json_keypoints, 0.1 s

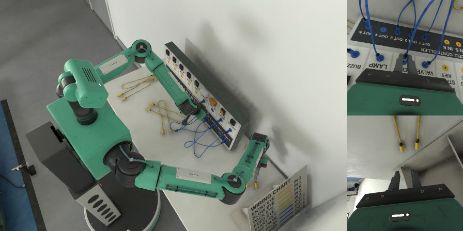R 584 -554 906, -47 -43 -77, 67 -74 0, 30. L 633 -137 995, 64 -8 -77, 13 99 0, 13. Base. Camera -26 -627 2127, 37 43 -82, 77 -64 0
{"right": {"points": [640.8, -502.8, 998.3, 567.1, -535.8, 906.1, 600.7, -572.7, 905.9]}, "left": {"points": [556.7, -126.7, 1086.5, 635.4, -120.7, 994.6, 631.2, -153.1, 994.7]}, "base": [0.0, 0.0, 0.000]}

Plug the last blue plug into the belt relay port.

{"right": {"points": [640.7, -503.1, 998.1, 567.0, -536.1, 905.9, 600.6, -573.0, 905.8]}, "left": {"points": [560.0, -127.2, 1086.4, 637.9, -127.4, 994.5, 635.3, -147.3, 994.6]}}
